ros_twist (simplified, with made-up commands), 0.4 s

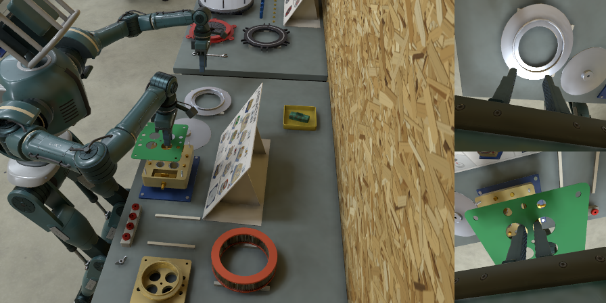R 440 -81 1060, -5 -1 -100, 2 -100 1, 13. L 456 472 972, 0 -17 -98, 2 -98 17, 43. Base. Camera 769 -1126 2019, -10 72 -68, 99 12 -1

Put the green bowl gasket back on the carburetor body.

right_twist: {linear: {x: -0.012, y: 0.118, z: -0.011}, angular: {x: 0.00, y: 0.00, z: 0.00}}
right_gripper: {position: 0.010}
left_twist: {linear: {x: 0.000, y: 0.000, z: 0.000}, angular: {x: 0.00, y: 0.00, z: 0.00}}
left_gripper: {position: 0.043}
cmd_vel: {linear: {x: 0.000, y: 0.000}, angular: {z: 0.000}}
